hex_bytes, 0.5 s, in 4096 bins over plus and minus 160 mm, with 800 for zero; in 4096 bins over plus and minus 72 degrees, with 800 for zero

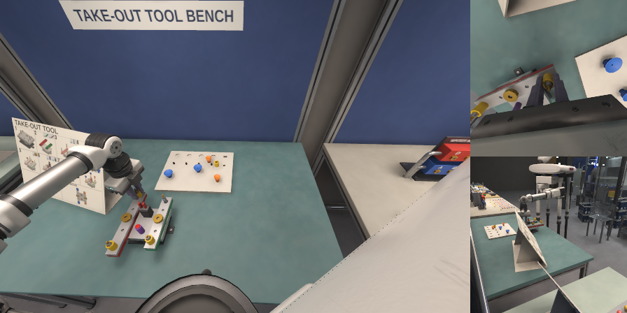R -348 532 359, 0 100 1, 24 0 97, 19. Base. Camera 628, 0 70 72, 100 0 0

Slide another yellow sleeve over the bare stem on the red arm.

80080180080C800800ABF800800800
